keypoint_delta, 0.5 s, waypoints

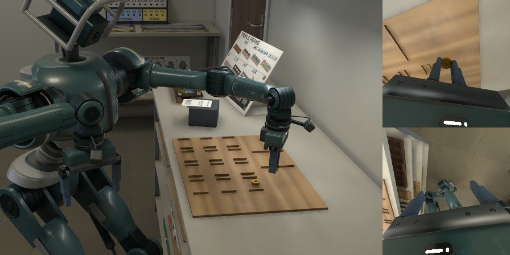R -215 574 950, 0 100 0, -82 0 -57, 110. L 253 625 1204, 0 100 0, -36 0 -93, 23. Base. Camera 1513, 1 39 92, 100 -3 0

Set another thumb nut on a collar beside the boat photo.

R500499502500501499500500499 L500500502504499508497499490 B450560568
